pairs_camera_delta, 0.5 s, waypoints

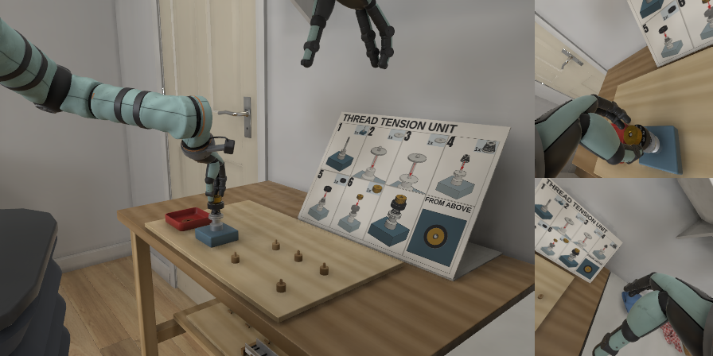R 94 -146 521, 0 97 24, 94 -9 34, 81, tips 13 -10 103, 18 89 104, 3 89 105. L -112 36 905, 0 97 25, -19 25 -95, 35, tips 13 -15 104, 20 -63 105, 5 -63 105. Base. Camera 367, -1 -97 -24

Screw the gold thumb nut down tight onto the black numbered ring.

R: position x=+0 y=+0 z=+0 rotation rx=+0.1 ry=+0.0 rz=+0.0 | L: position x=+0 y=+0 z=-1 rotation rx=+0.4 ry=-21.9 rz=-5.2 grip=+1 thumb thumb_x=+0 thumb_y=+1 thumb_z=+0 index index_x=+0 index_y=+0 index_z=+0 middle middle_x=+0 middle_y=+0 middle_z=+0 | base forward=+0 left=+0 turn_left=+0.0
